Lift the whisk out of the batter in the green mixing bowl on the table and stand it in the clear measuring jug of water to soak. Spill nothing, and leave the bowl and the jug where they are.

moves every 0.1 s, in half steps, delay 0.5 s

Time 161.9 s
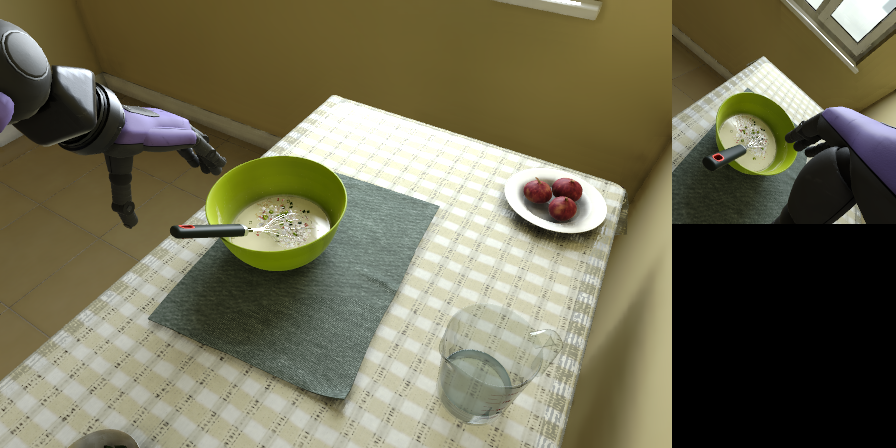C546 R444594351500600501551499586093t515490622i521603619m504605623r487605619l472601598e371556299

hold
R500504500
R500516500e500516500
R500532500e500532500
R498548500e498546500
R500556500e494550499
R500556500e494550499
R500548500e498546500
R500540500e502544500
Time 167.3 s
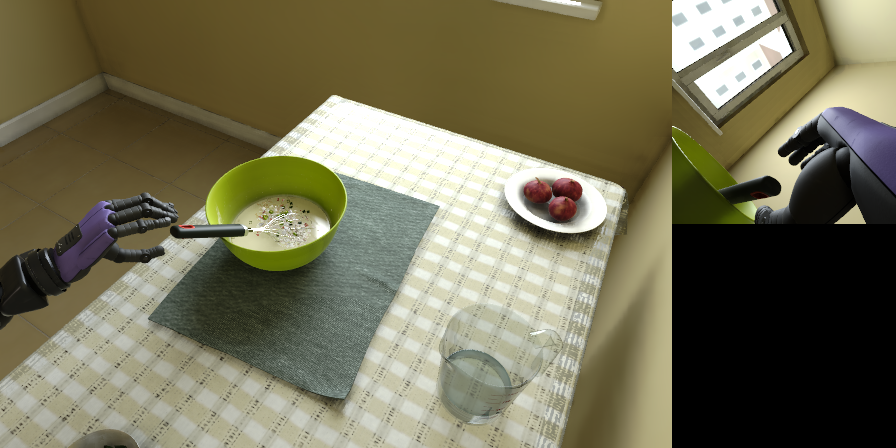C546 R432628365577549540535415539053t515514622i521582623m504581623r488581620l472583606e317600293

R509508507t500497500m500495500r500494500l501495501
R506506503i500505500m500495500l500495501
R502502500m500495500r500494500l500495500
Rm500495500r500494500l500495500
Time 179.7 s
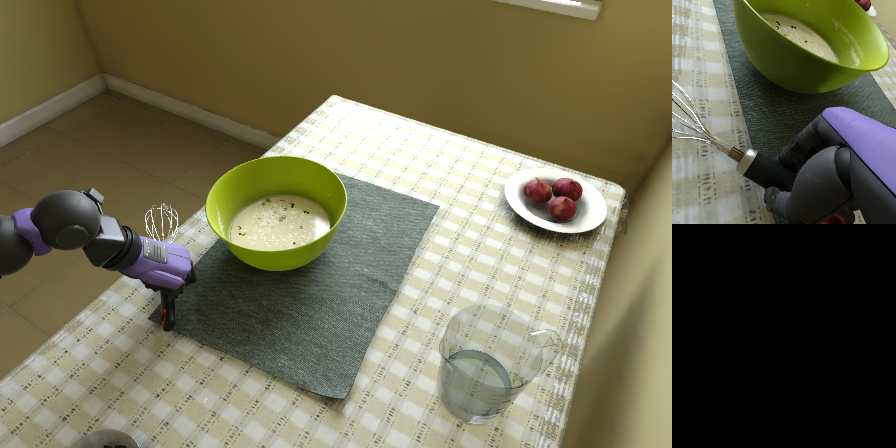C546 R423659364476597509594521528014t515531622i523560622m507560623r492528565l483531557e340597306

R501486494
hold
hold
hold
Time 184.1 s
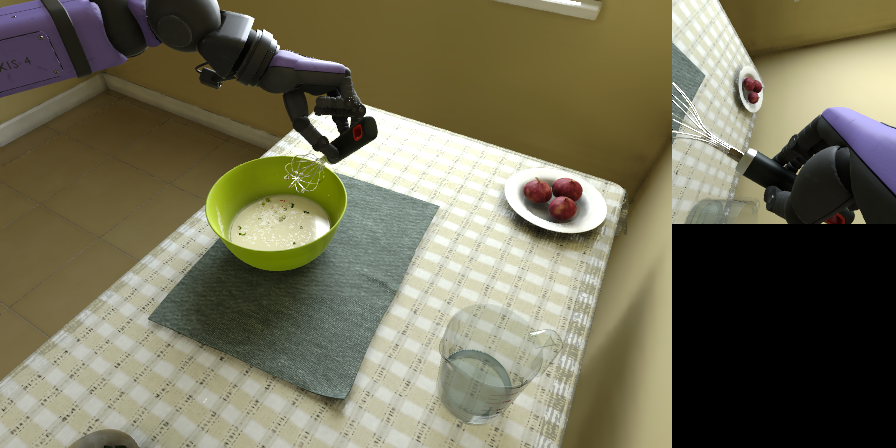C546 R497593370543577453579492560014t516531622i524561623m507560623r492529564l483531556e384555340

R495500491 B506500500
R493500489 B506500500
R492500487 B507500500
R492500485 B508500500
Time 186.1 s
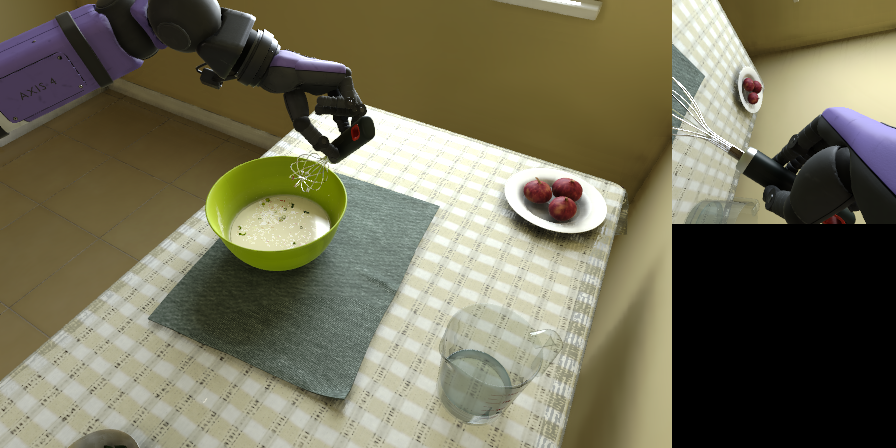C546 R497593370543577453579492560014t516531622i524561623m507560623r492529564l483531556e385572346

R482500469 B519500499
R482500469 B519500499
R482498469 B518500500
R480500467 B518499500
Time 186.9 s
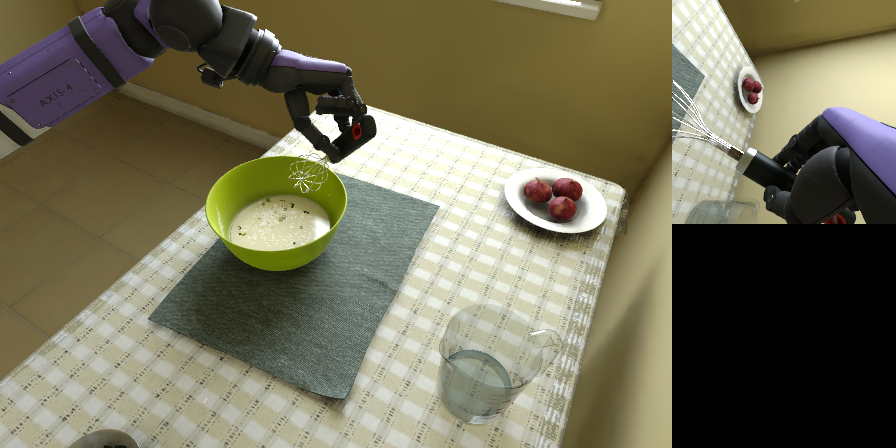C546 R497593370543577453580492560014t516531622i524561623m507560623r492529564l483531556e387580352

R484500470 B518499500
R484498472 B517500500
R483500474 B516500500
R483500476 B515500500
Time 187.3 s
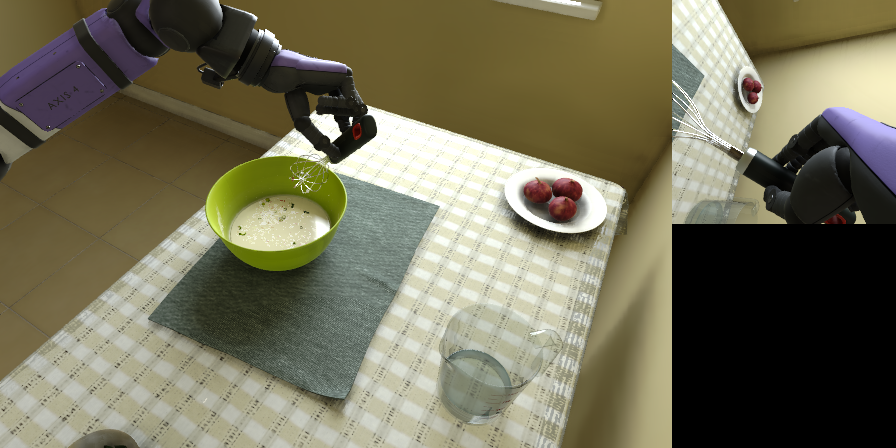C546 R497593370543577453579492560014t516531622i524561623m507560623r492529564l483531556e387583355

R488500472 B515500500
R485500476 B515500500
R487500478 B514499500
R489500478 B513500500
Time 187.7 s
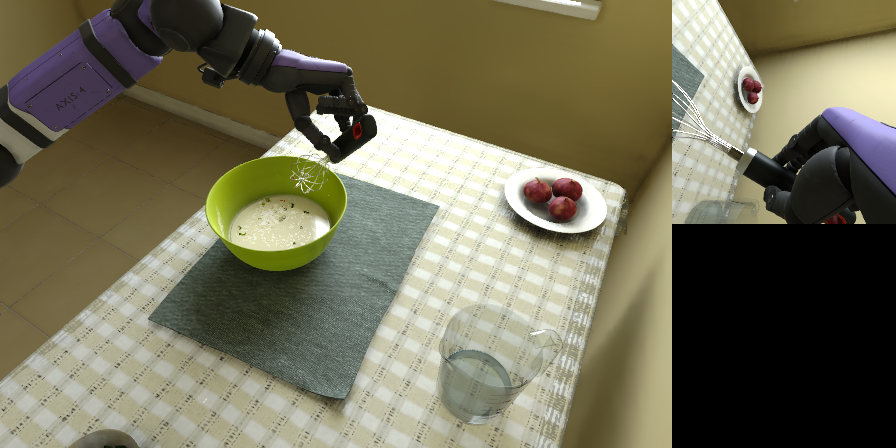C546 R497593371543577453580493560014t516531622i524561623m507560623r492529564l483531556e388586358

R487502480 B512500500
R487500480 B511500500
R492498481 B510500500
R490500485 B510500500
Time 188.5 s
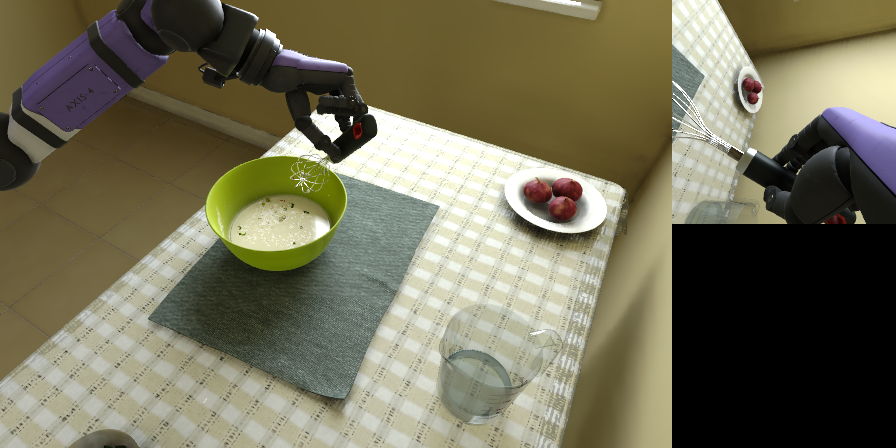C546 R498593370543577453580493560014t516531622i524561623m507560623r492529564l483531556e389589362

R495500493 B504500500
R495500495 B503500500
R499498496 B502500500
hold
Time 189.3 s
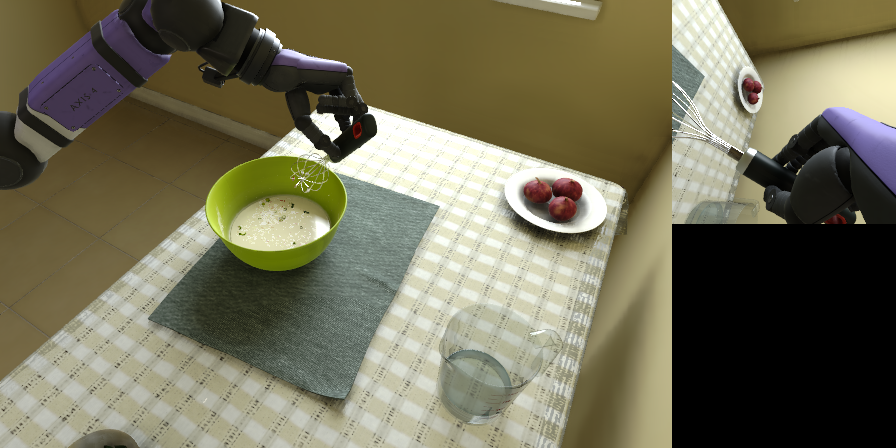C546 R498593371543577453580493560014t516531622i524561623m507560623r492529564l483531556e390590364

R524478459493506489500
R529474449492506487500
R537470436488508484500
R544468429486510482500
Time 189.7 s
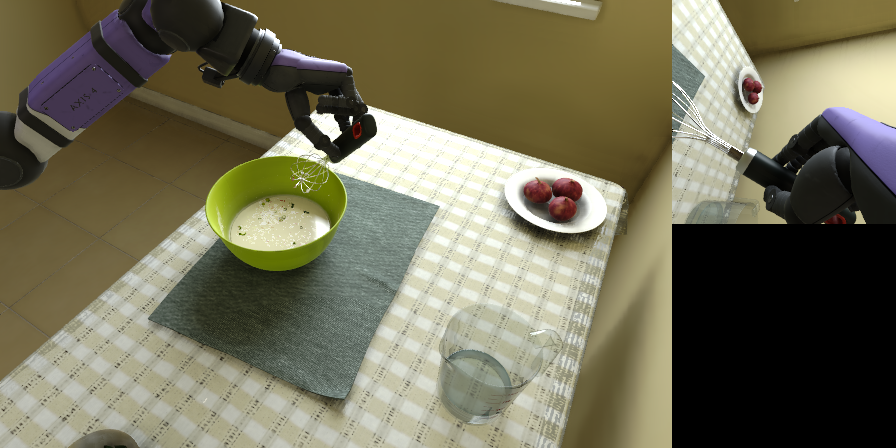C546 R498592370543577452580493560014t516531622i524561623m507560623r492529564l483531556e390590364

R551468422485510480500
R553470418483510480500
R558472417483510480500
R562476417482510481500
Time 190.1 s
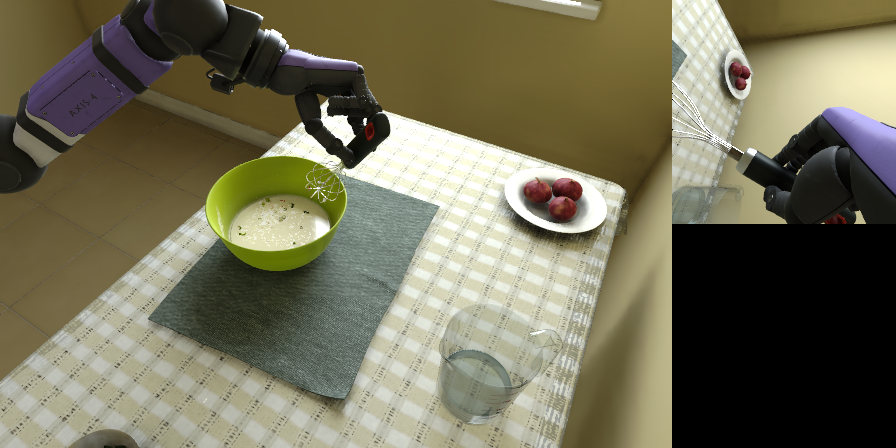C546 R504587360547570446582489557014t516531622i524561623m507560623r492529564l483531556e392590362

R564482416482508483500
R564486416484506484500t501519493i498492498m499492497
R563490420486504484500
R563496424488502486500
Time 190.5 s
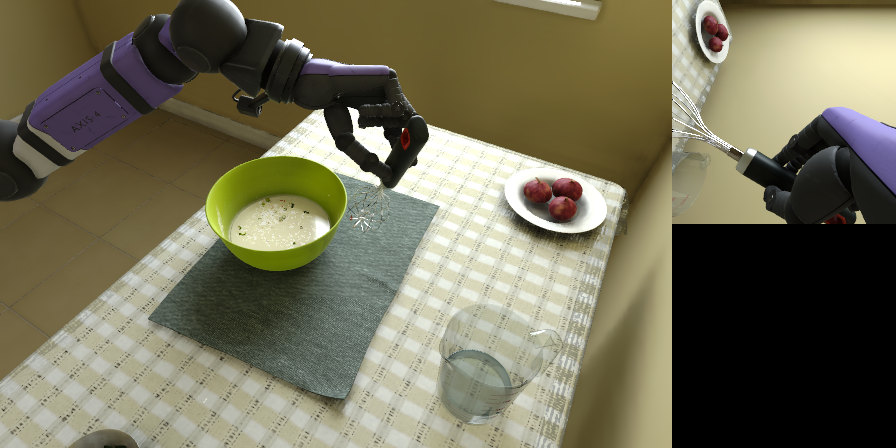C546 R515581343551556435584484552014t516531622i524561623m507560623r492529564l483531556e395589357

R556498431489502488500
R548500440493500491500
R539502453495500493500
R529502464497500496500
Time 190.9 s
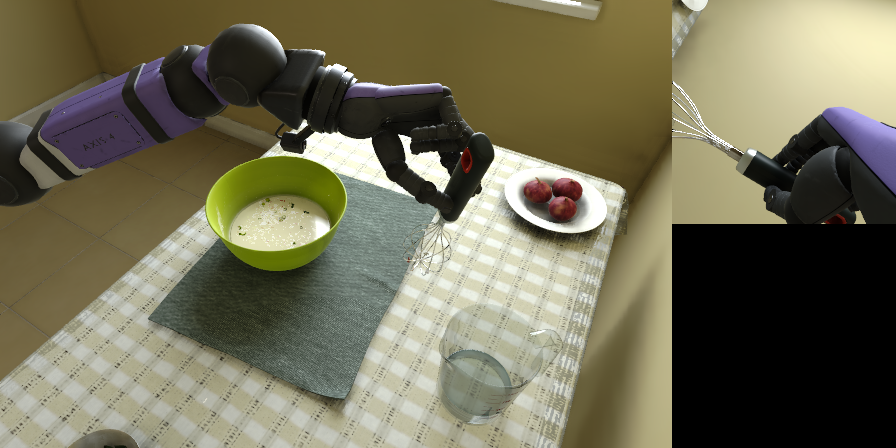C546 R528577326553543427585481550014t515532622i524561623m506560623r492529564l483531556e402586351

R517502480
hold
hold
hold
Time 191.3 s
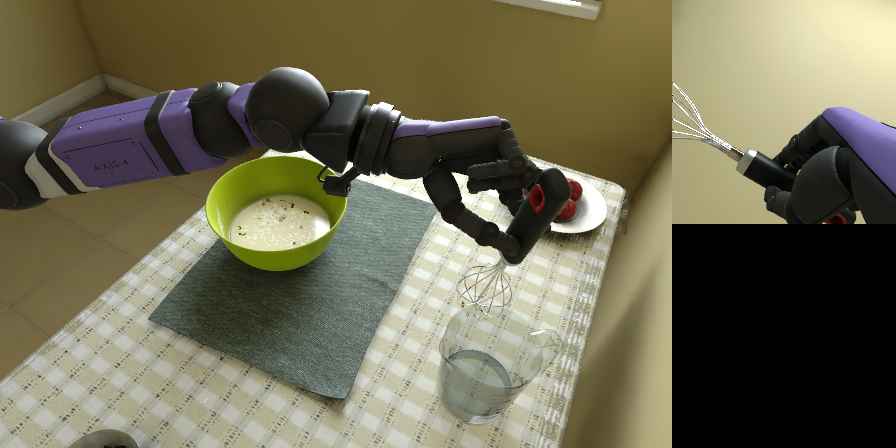C546 R538577314555535424584478550014t515532622i524561623m506560623r492529564l483531556e408581346

R500500500
hold
hold
R502520498
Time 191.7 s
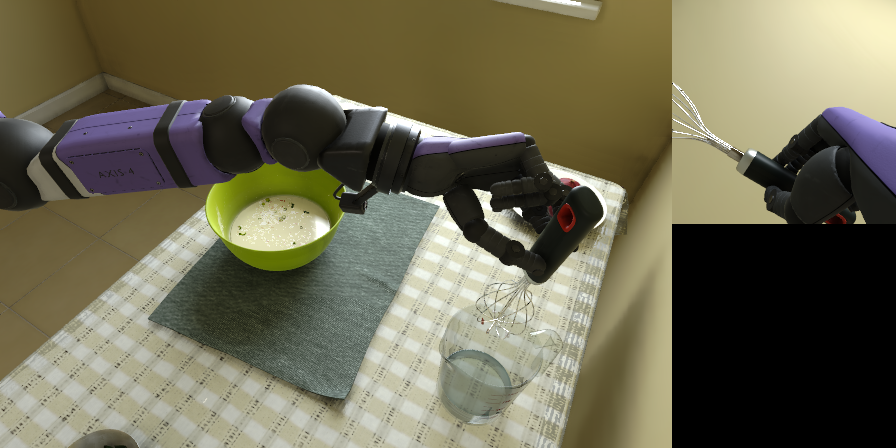C546 R540577311555534424584478550014t515532622i524561623m506560623r492529564l483531556e409580344

R506542497504500503500
R509564493505502505500
R511570491505502505500
R509576491507502507500
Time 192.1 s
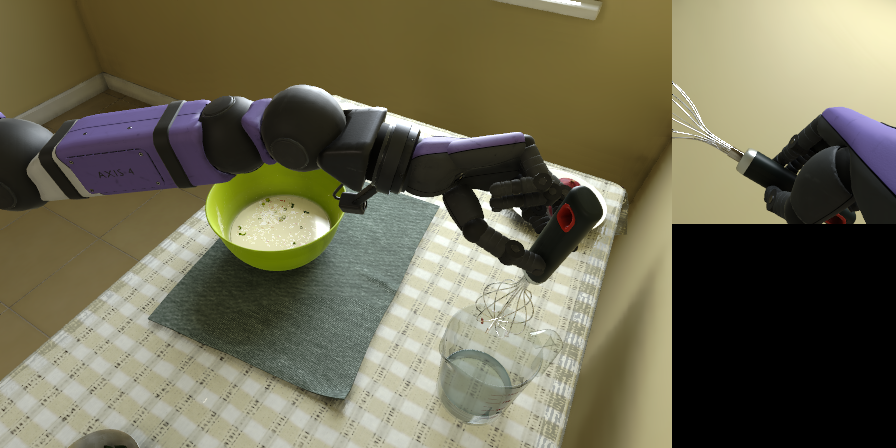C546 R540577311555534424583478550014t515532622i524561623m506560623r492529564l483531556e409580344

R508576489507502507500
R508576489507502505500
R505578491507502505500
R504574497508502503500
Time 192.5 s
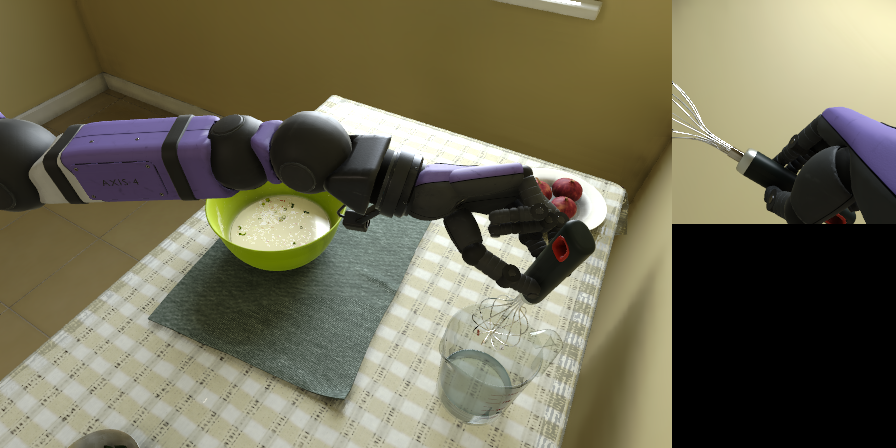C546 R542588310553538424585478549014t515532622i524561623m506560623r492529564l483531556e410580344

R506564501506500503500
R505554507506498501500
R503546508
R503538510504498499500
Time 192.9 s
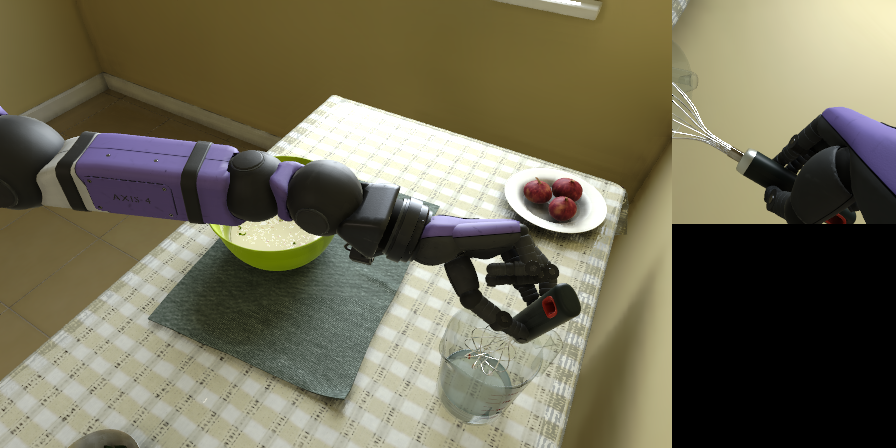C546 R543604308551544426586479546014t515532622i524561623m506560623r492529564l483531556e412578342

R501532510
R497524504504500499500
R494516497506502497500
R491510489511506495500
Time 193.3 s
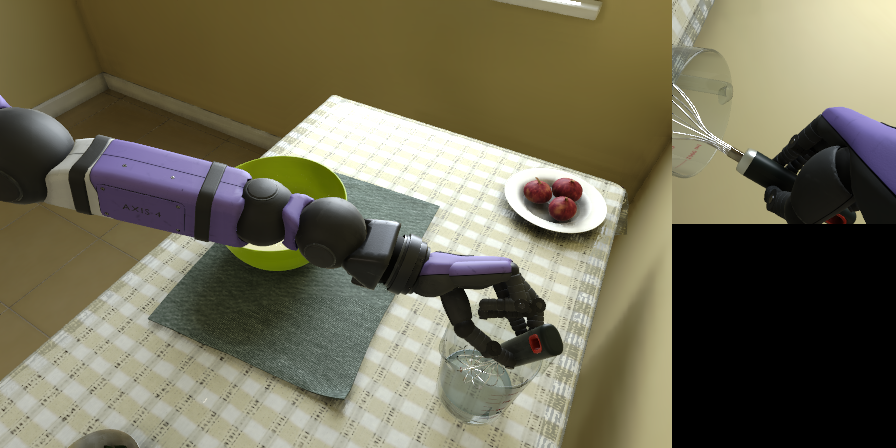C546 R544616309551547427586478546014t515532622i524561623m506560623r492529564l483531556e415575342

R488510482513506494500
R490506485513506494500
R492506487509504495500
R495504495
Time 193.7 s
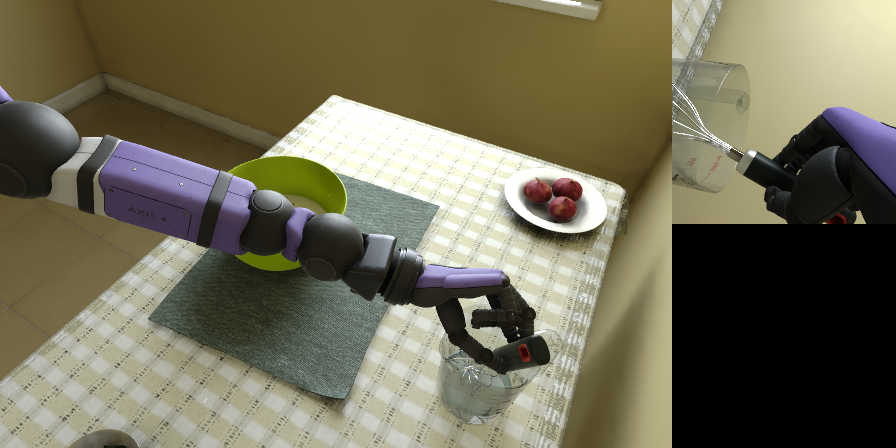C546 R544621310551548429586476545014t515532622i524561623m506560623r492529564l483531556e416574342

hold
hold
hold
hold
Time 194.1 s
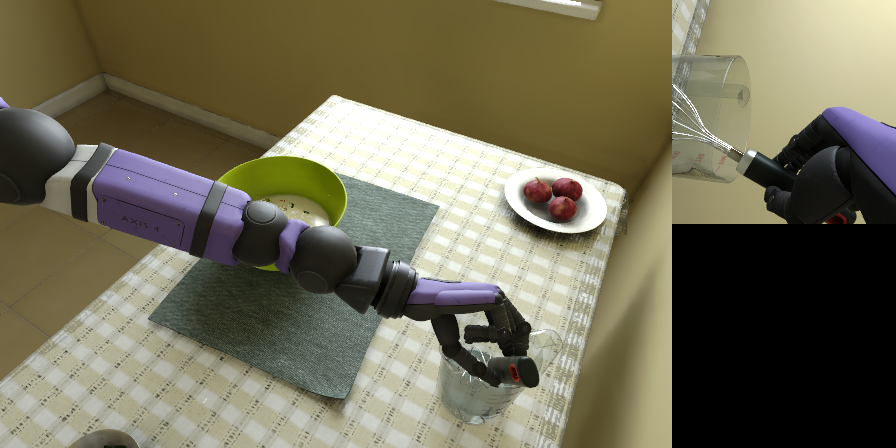C546 R541623307550552431586469540014t515532622i524561623m506560623r492529564l483531556e415575341

hold
Rt502518493i499493498
Rt501509497i500497499m500496498r500500499
Rt500499500i500499500m500501500r500500499l501500500
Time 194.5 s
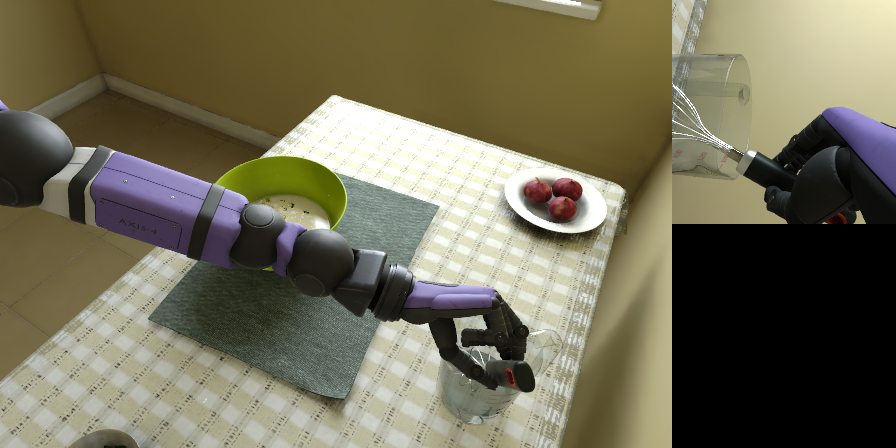C546 R541623307550552431586469540014t515532622i524561623m506560623r492529564l483531556e414575341

Rt500498500i500501500m500502500r499500500l499500500
Rt500497500i499502500m500503500r499500500l499500500
Rt500497500i500504500m500504500r500500499l500500501
Rt500493500i500509500m500509500r500500503l501500502
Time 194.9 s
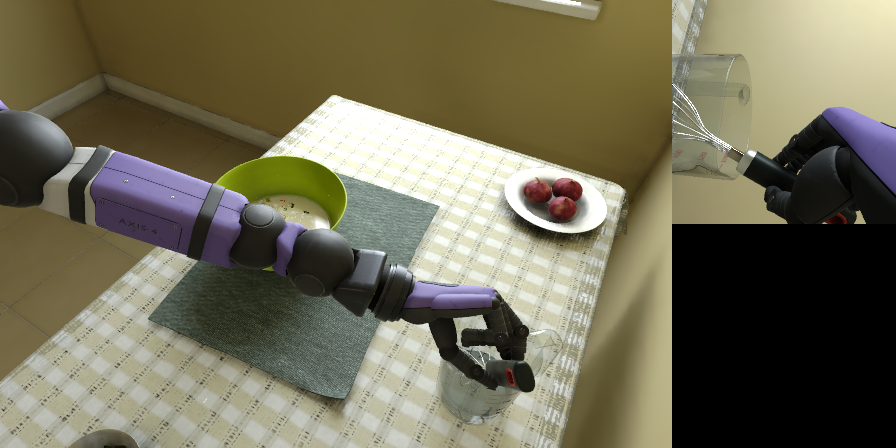C546 R541623307550552431586469540014t515532622i524561623m506561623r492529564l483531556e414575341

Rt500485500i500516500m500516500l501500508
Rt500485500i500517500m500517500r500502509l501500508
Rl500501509
Rr500501504l500501505
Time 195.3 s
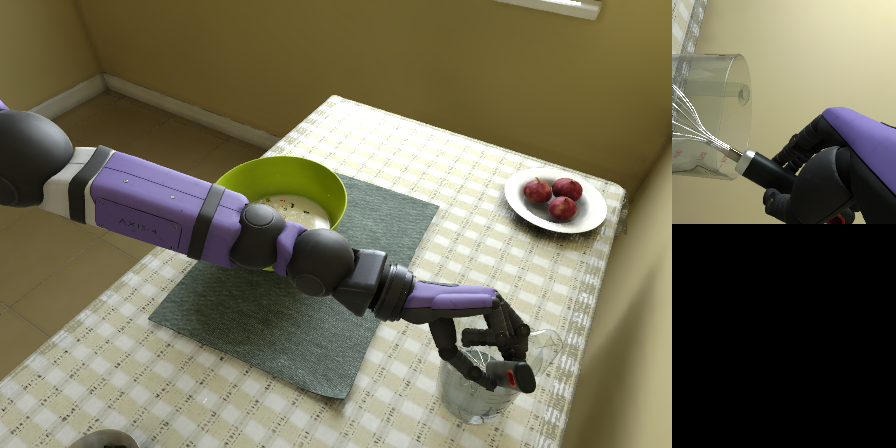C546 R541623307551552431586469540021t515528622i523564623m506564623r491529564l482530556e414575341

Rt500499500r500501503l500501503
Rr500501503l500501502
Rl500501502
Rr500500502l500501502
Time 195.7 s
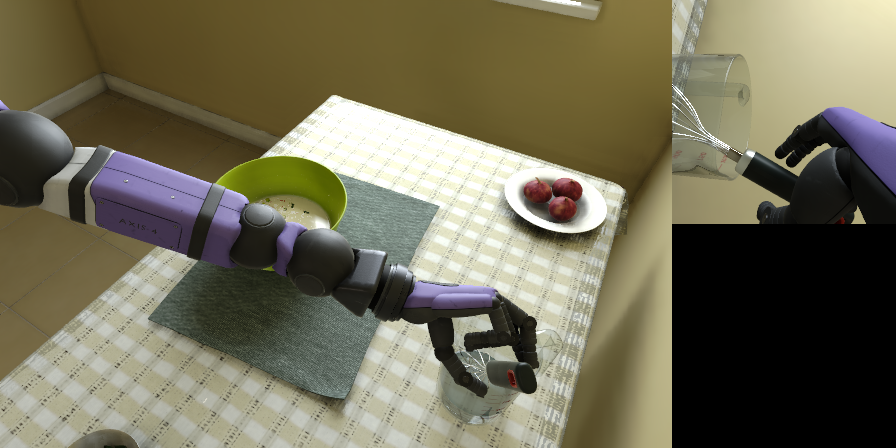C546 R541623307550552431586469540053t515513622i524582623m506582623r492530572l482530564e414575341

Rr500500502l500501503
hold
hold
hold
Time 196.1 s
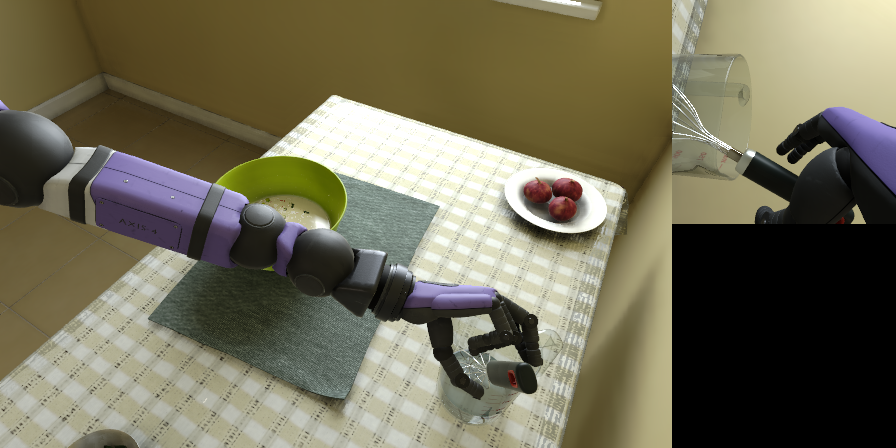C546 R541623307550552431586469540056t515512622i524583623m506583623r492531576l482532568e414575341

R490490513
R480480526t500499500i500501500m500501500
R466470544
R461462551t500495500i500504500m500504500
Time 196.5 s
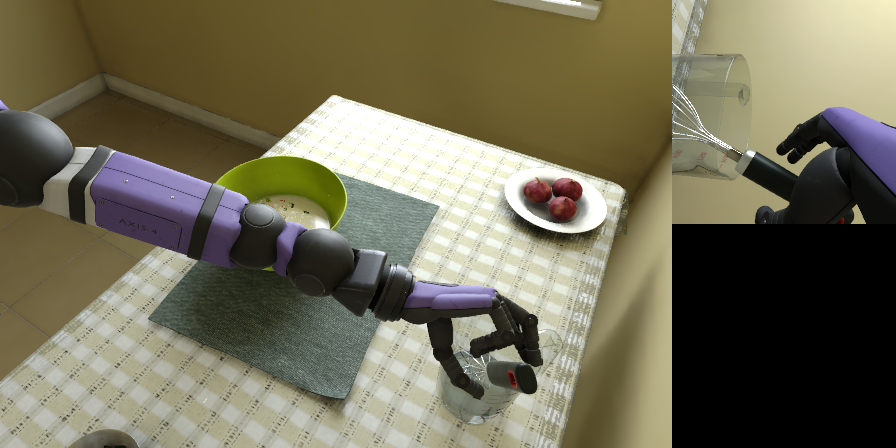C546 R541623307550552431586469540056t515512622i524583623m506583623r492531578l482532570e414575341

R451458552t500487500i500512498m500512499
R443462549t500496500i500504500m500504500
R438464542t500491500i500508499m500509500
R438466540t500487500i500512497m500513500
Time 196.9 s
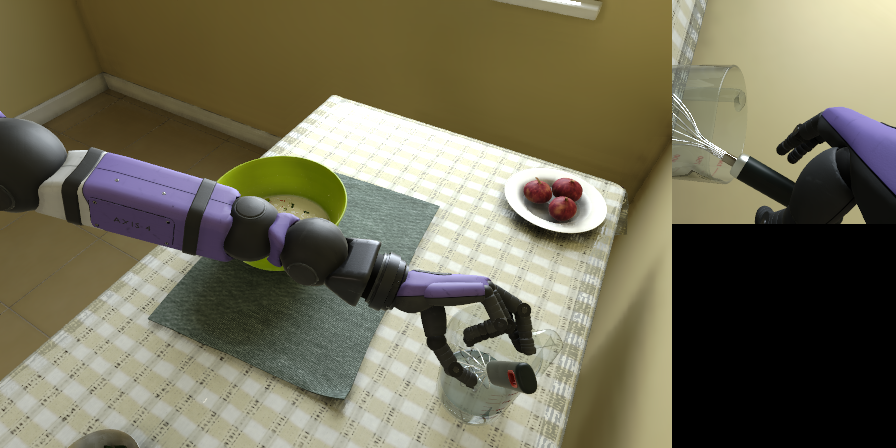C546 R538620311550552431586469540057t515512622i524584623m506584623r492531578l482532570e408581343

R445470533
R456476526
R476486513
R491494505
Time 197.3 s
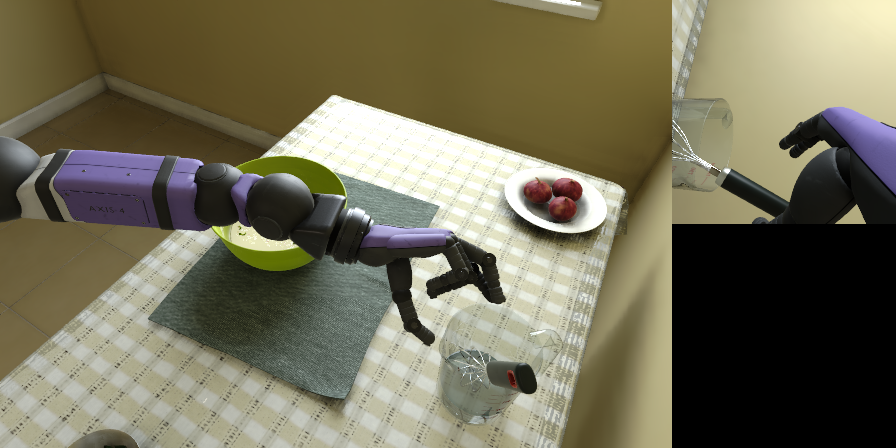C546 R526612321551552431586469540073t515504622i524592622m506592623r492531578l482532570e395589348

hold
hold
hold
hold
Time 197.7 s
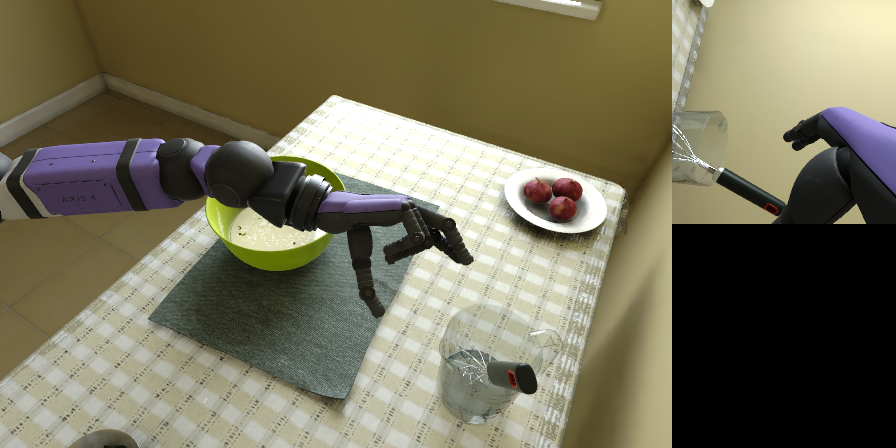C546 R517607327551552431586469540093t515490622i524603619m506605623r492531578l482532570e387593350

hold
hold
hold
hold
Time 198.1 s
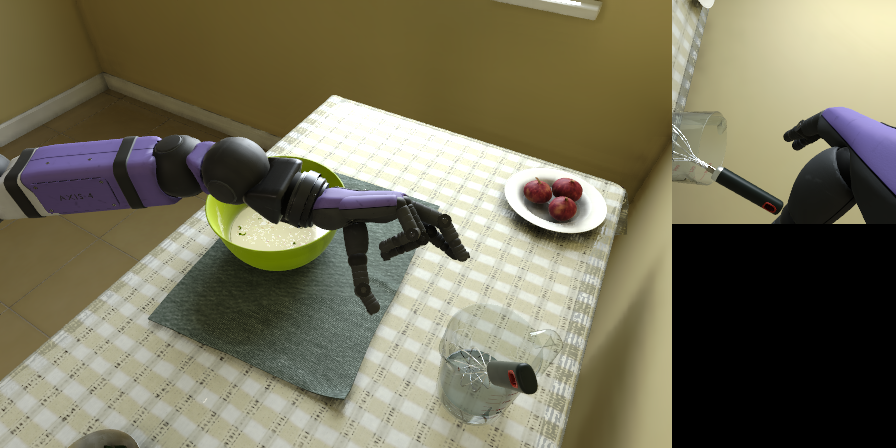C546 R517607327550552431586469539093t515490622i524604619m506605623r492531578l482532570e387593350

hold
hold
hold
hold
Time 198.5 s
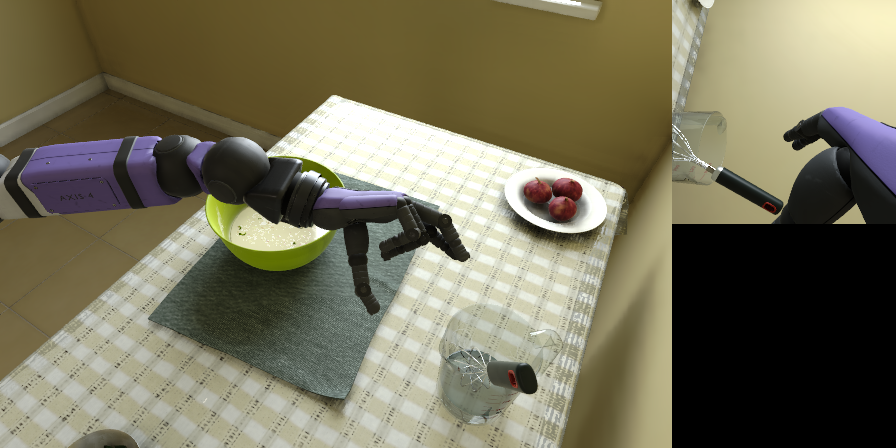C546 R517607327550552431586469539093t515490622i524604619m506605623r492531578l482532570e387593350

hold
hold
hold
hold
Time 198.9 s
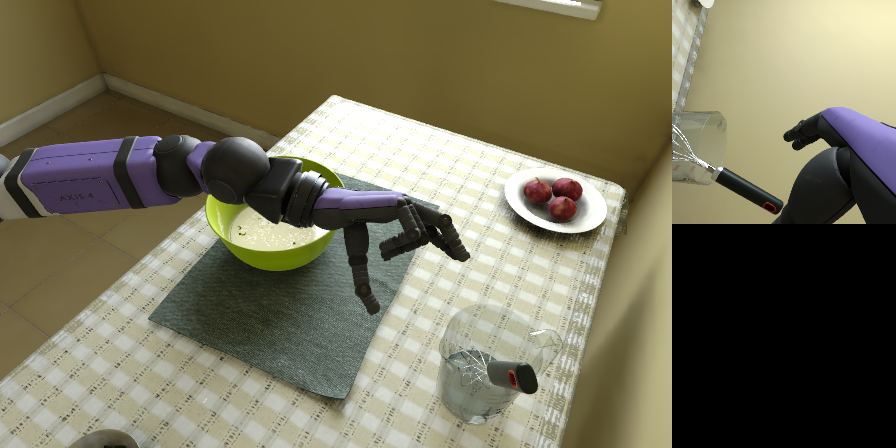C546 R517607327550552431586469539093t515490622i524604619m506605623r492531578l482532570e387593350

hold
hold
hold
hold
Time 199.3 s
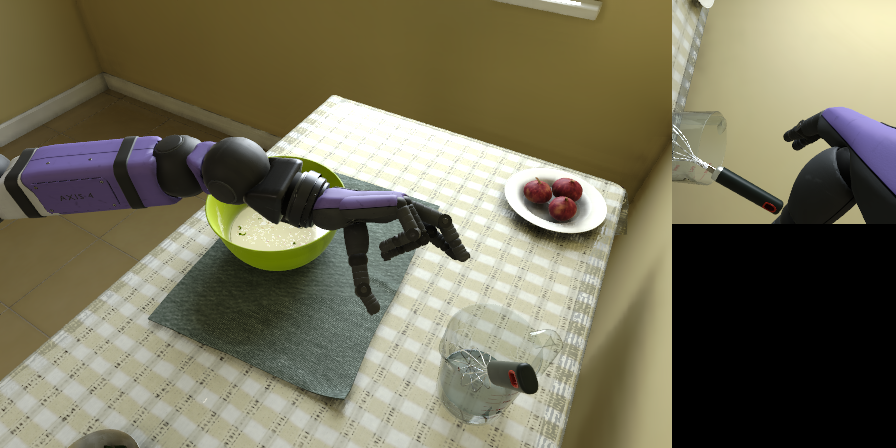C546 R517607327550552431586469539093t515490622i524604619m506605623r492531578l482532570e387593350

hold
hold
hold
hold
